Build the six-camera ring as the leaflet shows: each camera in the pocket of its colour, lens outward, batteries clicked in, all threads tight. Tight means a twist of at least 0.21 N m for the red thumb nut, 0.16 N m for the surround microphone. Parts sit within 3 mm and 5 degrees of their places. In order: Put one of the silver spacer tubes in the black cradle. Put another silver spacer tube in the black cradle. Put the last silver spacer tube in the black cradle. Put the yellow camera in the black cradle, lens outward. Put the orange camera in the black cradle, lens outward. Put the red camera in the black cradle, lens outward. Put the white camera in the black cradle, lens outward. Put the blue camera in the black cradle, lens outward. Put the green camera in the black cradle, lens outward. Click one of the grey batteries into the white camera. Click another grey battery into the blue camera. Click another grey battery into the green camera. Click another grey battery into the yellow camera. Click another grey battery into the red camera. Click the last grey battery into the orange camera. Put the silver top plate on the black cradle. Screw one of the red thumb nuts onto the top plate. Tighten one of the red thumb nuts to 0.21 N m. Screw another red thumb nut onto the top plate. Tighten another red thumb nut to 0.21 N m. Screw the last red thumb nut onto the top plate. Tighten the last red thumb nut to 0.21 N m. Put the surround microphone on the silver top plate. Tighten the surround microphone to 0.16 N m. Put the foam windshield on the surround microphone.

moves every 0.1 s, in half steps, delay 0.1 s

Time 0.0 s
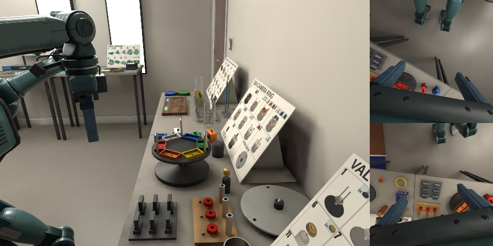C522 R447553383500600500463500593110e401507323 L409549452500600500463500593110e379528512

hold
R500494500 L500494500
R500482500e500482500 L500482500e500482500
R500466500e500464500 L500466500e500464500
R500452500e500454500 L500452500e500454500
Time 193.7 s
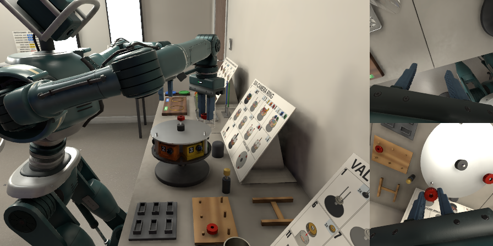C522 R516568436500600500438500578027e478519371 L477577527500600500451500413062e419526575

hold
hold
R500516502
R500532504
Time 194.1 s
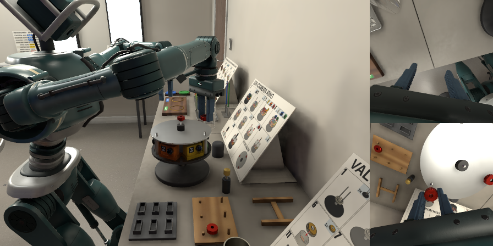C522 R515569436500600500438500579027e479520371 L477577527500600500451500413062e419526575

R502540502e502510500
R502534500
R502524500
R500518500
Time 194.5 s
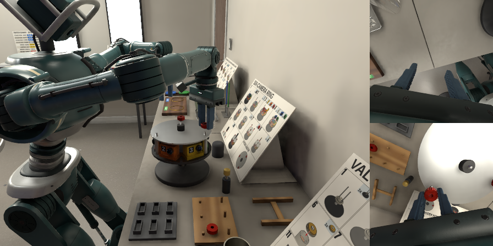C522 R516576437500600500438500579027e479522371 L477577527500600500451500413062e419526575

hold
hold
hold
R500502500
R500504500
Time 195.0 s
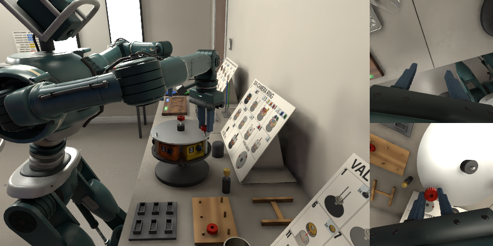C522 R516578437500600500438500579027e479523371 L477577527500600500451500413062e419526575

R500508500
R500510500
R500514500
R500516500
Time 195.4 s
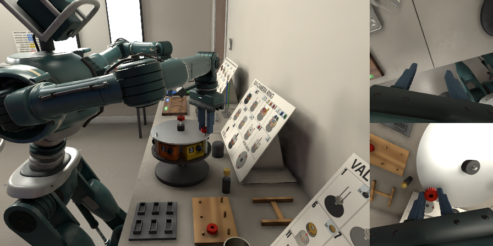C522 R516579437500600500438500579027e479524371 L477577527500600500451500413062e419526575

R500508500
R500504500
hold
hold
R500502498500546500500
